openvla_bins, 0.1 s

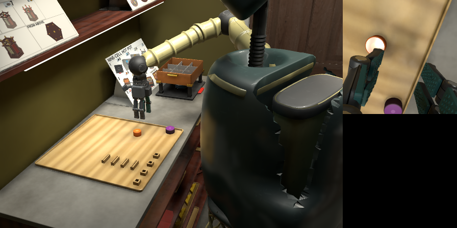R -135 -9 1554, 4 88 48, 35 -46 81, 56. Base. Camera 828, -3 -88 -47

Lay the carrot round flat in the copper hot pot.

122 140 123 128 128 128 126 128 128 128
